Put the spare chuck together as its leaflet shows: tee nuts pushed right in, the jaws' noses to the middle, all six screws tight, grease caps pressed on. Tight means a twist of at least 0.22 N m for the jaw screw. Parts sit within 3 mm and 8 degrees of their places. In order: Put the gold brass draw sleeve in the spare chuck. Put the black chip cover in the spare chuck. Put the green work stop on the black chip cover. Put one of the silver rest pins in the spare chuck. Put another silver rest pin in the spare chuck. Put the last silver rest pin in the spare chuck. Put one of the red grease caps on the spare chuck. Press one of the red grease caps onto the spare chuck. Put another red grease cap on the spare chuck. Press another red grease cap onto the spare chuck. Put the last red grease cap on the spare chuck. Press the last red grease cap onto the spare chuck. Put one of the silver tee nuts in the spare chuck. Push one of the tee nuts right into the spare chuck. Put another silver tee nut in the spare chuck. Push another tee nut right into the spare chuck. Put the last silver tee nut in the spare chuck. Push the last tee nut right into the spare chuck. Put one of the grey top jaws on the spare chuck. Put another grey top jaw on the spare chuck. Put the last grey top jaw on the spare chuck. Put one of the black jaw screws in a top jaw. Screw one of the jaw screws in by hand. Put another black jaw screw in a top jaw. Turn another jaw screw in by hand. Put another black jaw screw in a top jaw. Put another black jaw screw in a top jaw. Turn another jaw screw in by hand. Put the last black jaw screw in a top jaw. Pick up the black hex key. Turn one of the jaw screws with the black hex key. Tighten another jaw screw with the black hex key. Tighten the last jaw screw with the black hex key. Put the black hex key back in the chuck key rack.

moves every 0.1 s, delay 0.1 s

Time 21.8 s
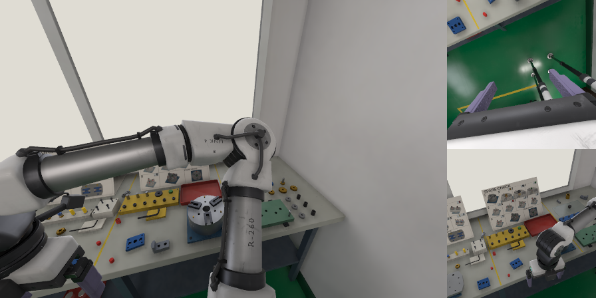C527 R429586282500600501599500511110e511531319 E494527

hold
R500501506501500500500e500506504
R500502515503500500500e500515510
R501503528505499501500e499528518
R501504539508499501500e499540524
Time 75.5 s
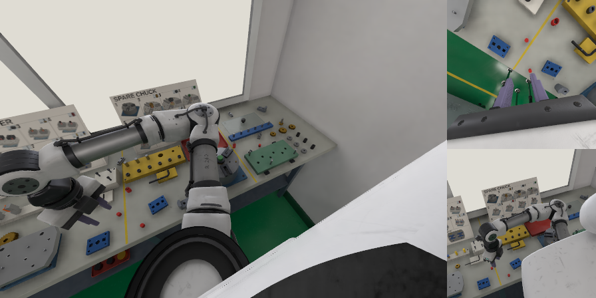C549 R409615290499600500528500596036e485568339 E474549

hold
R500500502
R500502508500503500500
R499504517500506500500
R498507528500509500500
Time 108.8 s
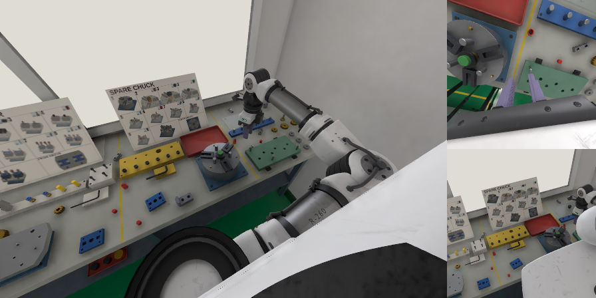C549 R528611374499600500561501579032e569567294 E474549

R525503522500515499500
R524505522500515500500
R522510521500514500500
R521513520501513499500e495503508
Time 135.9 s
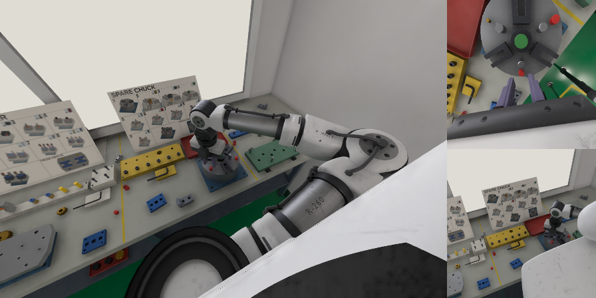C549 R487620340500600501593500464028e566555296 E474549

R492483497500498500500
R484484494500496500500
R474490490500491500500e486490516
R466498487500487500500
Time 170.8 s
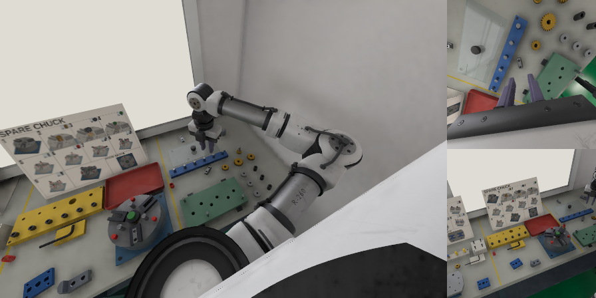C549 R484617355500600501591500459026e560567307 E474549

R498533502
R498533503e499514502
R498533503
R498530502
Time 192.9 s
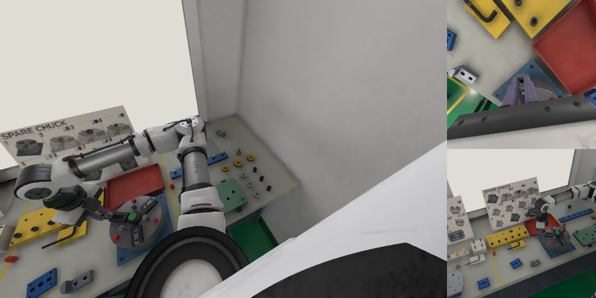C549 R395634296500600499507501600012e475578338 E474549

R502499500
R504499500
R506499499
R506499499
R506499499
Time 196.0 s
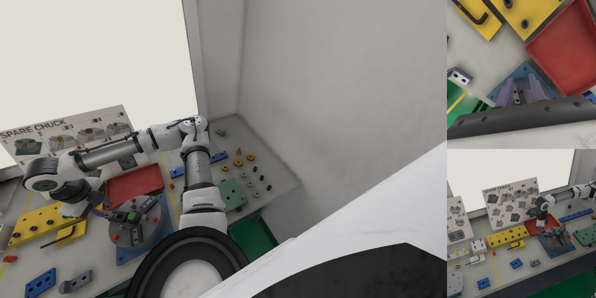C549 R396634301499600500506500600031e479577339 E474549

R507500499
R507500499
R507500500
R506500500
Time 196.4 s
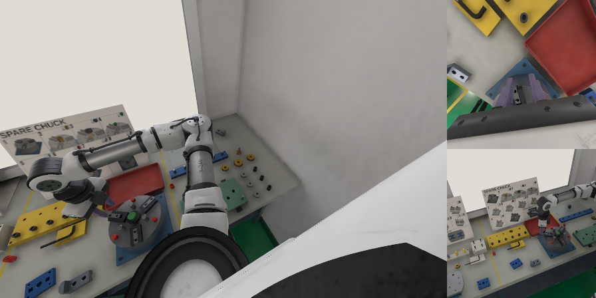C549 R398634300499600500506500600031e481577339 E474549

R506500500
R506500500
R505500500
hold
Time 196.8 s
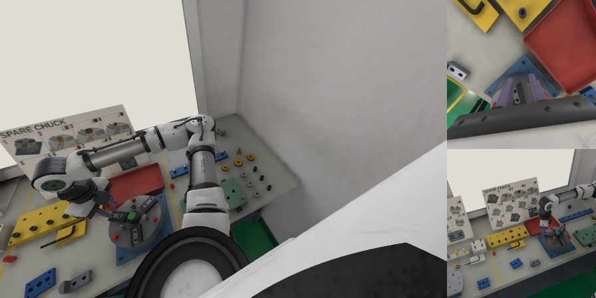C549 R400633301498600500507500600031e483577339 E474549

hold
R502503499
R499502500500499498504
R496494500
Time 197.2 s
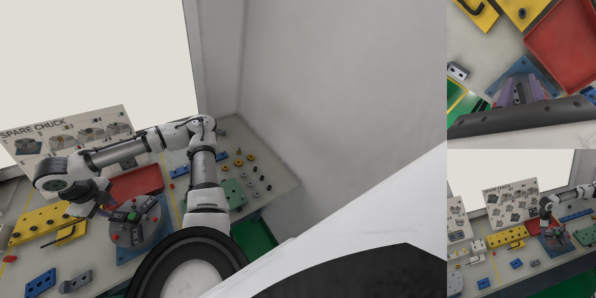C549 R400634300498600500507501600031e482578339 E474549

R493485500500498499500
R491478497500497500500
R491477493500495500503
R492483483500492500500
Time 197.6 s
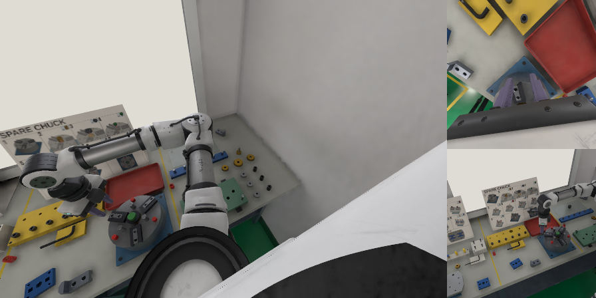C549 R397627300499600499504501600038e478574339 E474549

R492491474500489500503e479492496
R492498465500486500500
R492501460500485500503
R492503457500485500500
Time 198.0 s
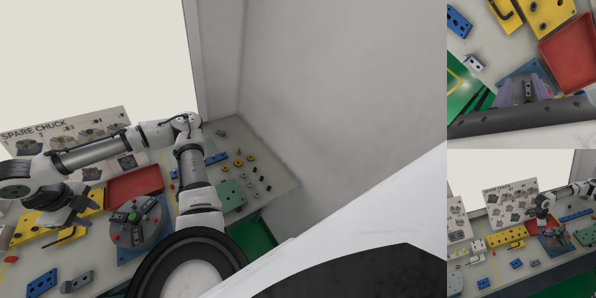C549 R394625288500600500486500599044e468574337 E474549

R491503458500485500503
R492503458500485500500e468499488
R493503458500486500503
R494504459500486500500
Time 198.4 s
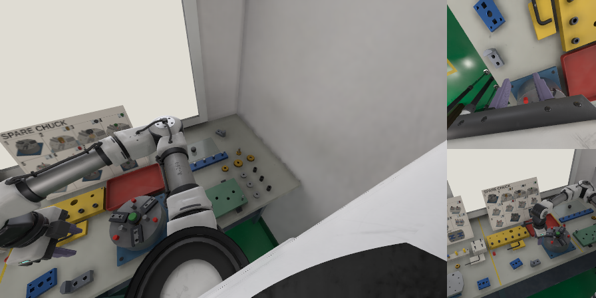C549 R390625270500600500465500594050e454572331 E474549

R493507463499486500500
R495514470499490500500
R496519478500494500500e484507490
R498524486
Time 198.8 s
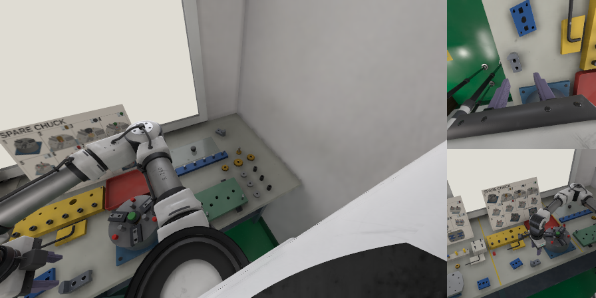C549 R388629255500600499450501587050e443574326 E474549

R498527492
R499521495
R500514497
hold
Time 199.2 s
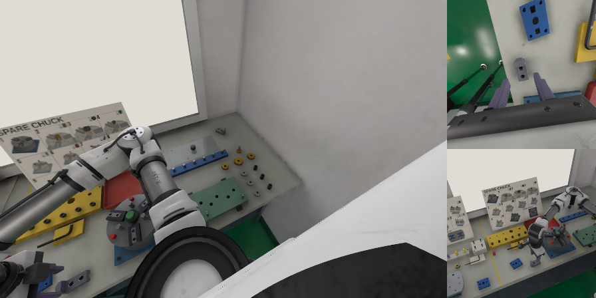C549 R387636252500600500449500586050e441577324 E474549

R500502500
R500500500
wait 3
R500499500
R500498500
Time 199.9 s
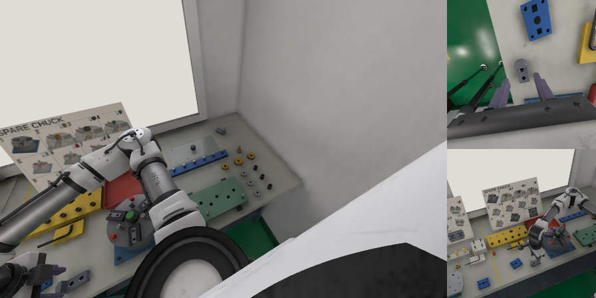C549 R387637252500600500449500586050e441577324 E474549

hold
hold
hold
R502507502499500501496
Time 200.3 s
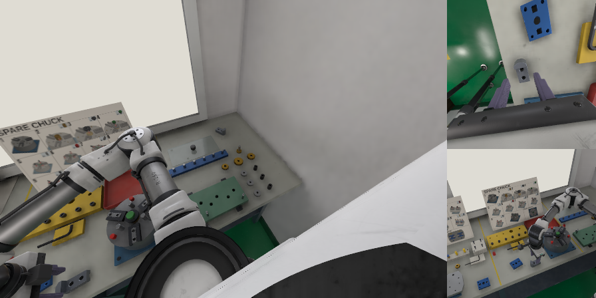C549 R387637252500600500449500586050e441577324 E474549

R503514503
R502519503
R501521501
R500520500
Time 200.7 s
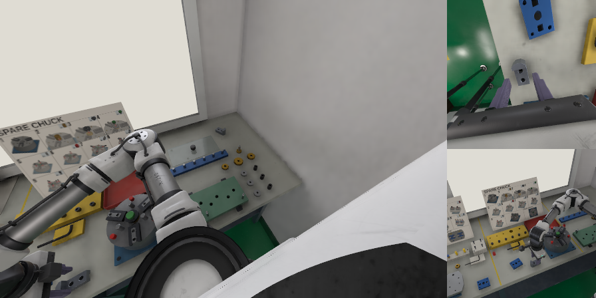C549 R388644253499600499449501586046e443581325 E474549

R500517500
R500513499
R500510499
R500505500
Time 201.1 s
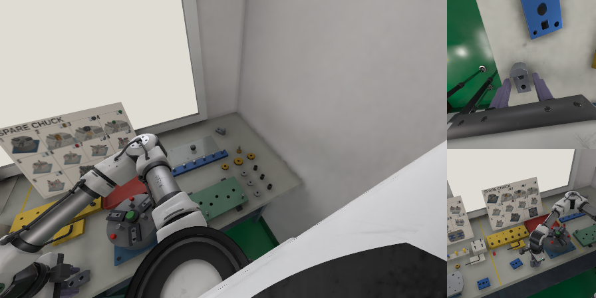C549 R388650253499600499449500586046e443585325 E474549

hold
R500500500
R500500500500500500460
R500500500500500500460
R500500500500500500460
hold
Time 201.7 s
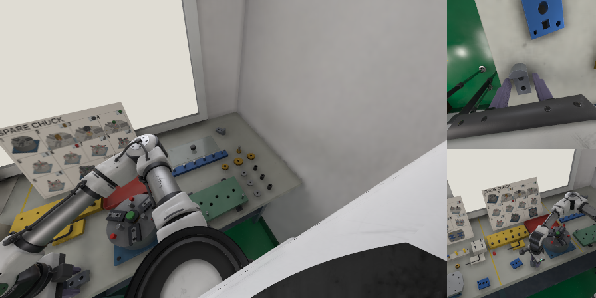C549 R388650253499600499449500586032e443585325 E474549

R500500500500500500461
hold
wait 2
R500493500e499492500
R500484500
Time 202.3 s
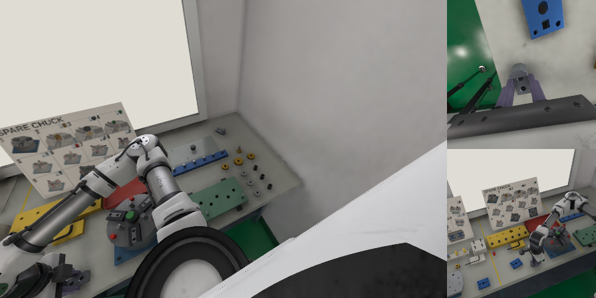C549 R388650253499600499449500586030e443584325 E474549

R500474500
R500467500
R500464501
R501464502
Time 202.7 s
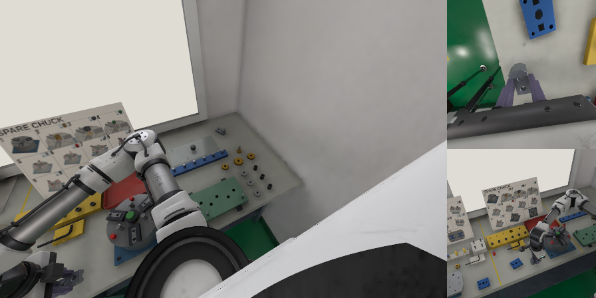C549 R388639253499600499449500586030e443578326 E474549

R503464505500499500500e504480503
R506463508500497500500
R511463514500496500500
R517466521500494499500
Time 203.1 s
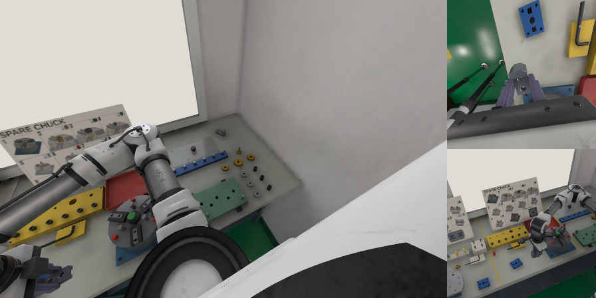C549 R390626255499600499447500585030e447573328 E474549

R521473527500493499500
R524483530501492500500e537495516
R527492533501492500500
R530497535500492499500
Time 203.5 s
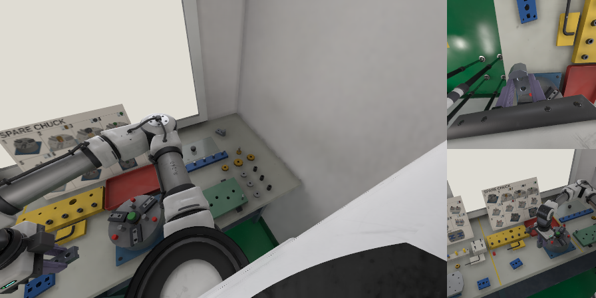C549 R399614267499600500438500578030e462569334 E474549

R530499536500492500500e551504514
R530500537500491500500e556490511
R530500537500491500500e556489507
R530499536500491500500
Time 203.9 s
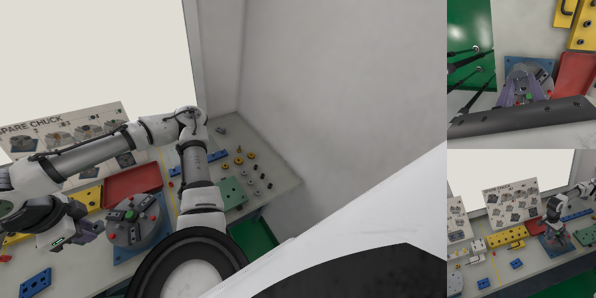C549 R412614282499600499429500570030e485567339 E474549

R530501536500492500500
R529499537500492499500e552500497
R527501534500492499500e549489493
R524504529501492500500
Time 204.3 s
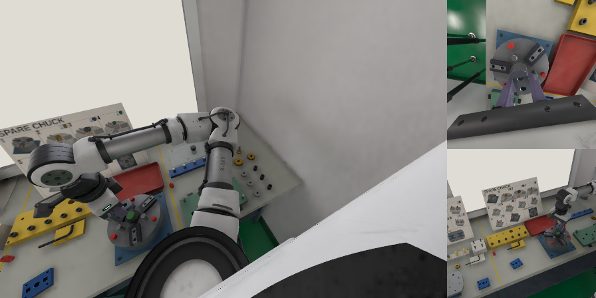C549 R424614297500600499421501561030e507568338 E474549

R517509520501494500500
R510514512
R504519506e508509498
R502520502
